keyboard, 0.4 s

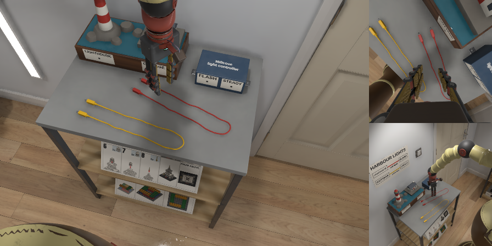R -44 665 549, 0 100 -2, 76 1 65, 44. Base. Camera 789, 3 85 52, 100 -3 0

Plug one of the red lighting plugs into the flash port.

> a52 f46 w66 q14
